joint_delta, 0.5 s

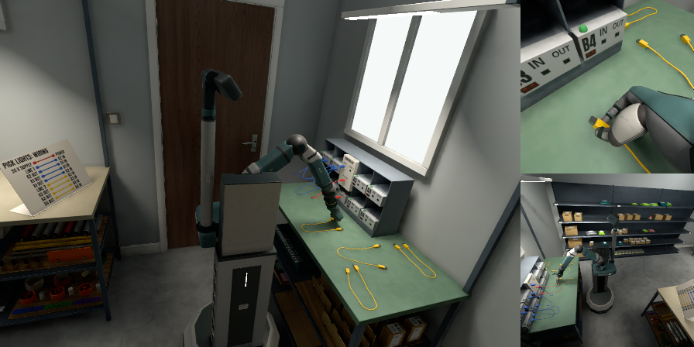R joints 87 43 101 12 80, 123 -597 25, 60 -20 -77, -77 -40 -50, 3, tips 16 34 124, 16 59 125, 7 45 63. Torso joints 637. Base. Camera -1092 311 918, 86 -30 -41, -29 -95 10

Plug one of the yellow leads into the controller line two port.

R496524468508499497t500504499i500496499m500500500
